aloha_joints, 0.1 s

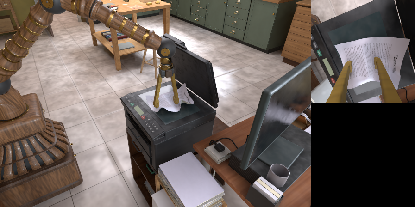R joints 37 45 74 0 61 -114, 842 -622 861, 0 0 -100, 97 -23 0, 95. Camera 311 -1480 1585, 38 71 -59, 87 -49 -3
[0.648, 0.777, 1.294, -0.001, 1.072, -1.987, 0.68]

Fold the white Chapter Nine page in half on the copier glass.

[0.634, 0.779, 1.299, -0.001, 1.065, -1.824, 0.68]
